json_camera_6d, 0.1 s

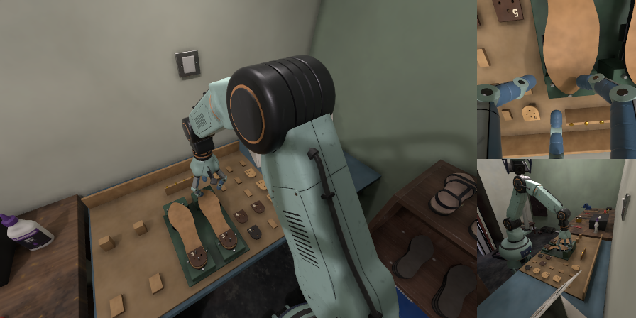R -111 98 725, 0 74 67, -100 -5 6, 61, tips 0 -39 146, 33 19 146, -33 19 146. Base. Camera 676, 0 -73 -68
{"arm": {"position": [-0.111, 0.098, 0.725], "rotation": [-0.080, 0.668, -0.740, -0.997, -0.052, 0.061], "gripper": 0.061, "thumb": [0.000, -0.039, 0.146], "index": [0.033, 0.019, 0.146], "middle": [-0.033, 0.019, 0.146]}, "base": [0.000, 0.000, 0.000]}

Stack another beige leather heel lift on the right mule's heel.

{"arm": {"position": [-0.109, 0.063, 0.760], "rotation": [-0.046, 0.676, -0.735, -0.999, -0.029, 0.035], "gripper": 0.061, "thumb": [0.000, -0.038, 0.146], "index": [0.033, 0.019, 0.146], "middle": [-0.033, 0.019, 0.146]}, "base": [0.000, 0.000, 0.000]}
